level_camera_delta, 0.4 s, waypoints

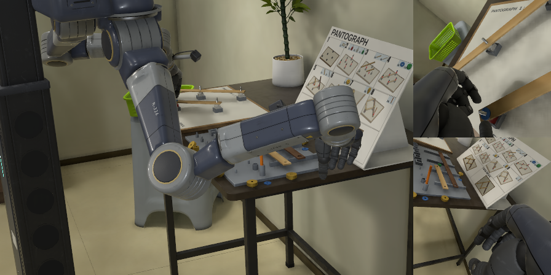R 198 500 1231, -8 95 30, 34 -26 90, 20, tips 15 30 124, 21 64 126, 4 64 125, -12 65 122, -28 67 109. L -136 585 2055, -7 100 3, -19 1 -98, 16, tips 17 -25 106, 17 -68 107, 6 -44 74, -10 -40 66, -22 -40 59. Base. Camera 629, -2 33 94, 100 6 0

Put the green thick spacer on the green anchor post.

R500500500500500500500t500499500i500500500m500501500r500500500l500500500 L537470465500500500501t500500501i500500500m500500500r500500500l500501500 B500499500
